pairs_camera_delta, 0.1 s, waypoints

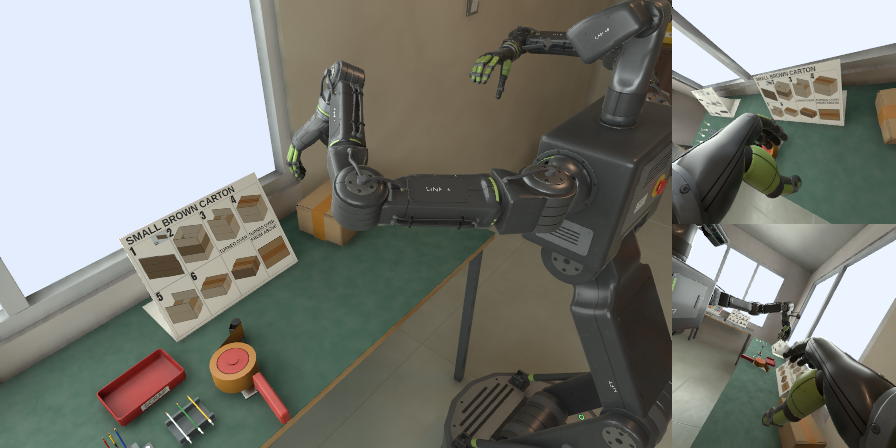R 447 -394 1370, -29 96 -2, -67 -22 -71, 89, tips 15 -5 124, 21 99 126, 4 99 125, -13 99 122, -27 98 106. L -44 -131 1106, 20 80 57, 98 -13 -15, 57, tips 15 -11 124, 21 -83 125, 4 -83 125, -13 -83 121, -27 -85 109. Base. Camera 942, -6 -81 -58

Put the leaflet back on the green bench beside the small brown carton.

R: position x=-1 y=-1 z=+0 rotation rx=+0.4 ry=+0.1 rz=+0.3 grip=+1 thumb thumb_x=+0 thumb_y=+0 thumb_z=+1 middle middle_x=+0 middle_y=+0 middle_z=+0 ring ring_x=+1 ring_y=+0 ring_z=+0 little little_x=+0 little_y=+0 little_z=+0 | L: position x=+1 y=+0 z=-1 rotation rx=+0.0 ry=-0.1 rz=+0.1 grip=-1 thumb thumb_x=+0 thumb_y=+0 thumb_z=+0 index index_x=+0 index_y=+0 index_z=+0 middle middle_x=+0 middle_y=+2 middle_z=+0 ring ring_x=+0 ring_y=+0 ring_z=+0 little little_x=+0 little_y=-1 little_z=+0 | base forward=-4 left=+27 turn_left=-2.0
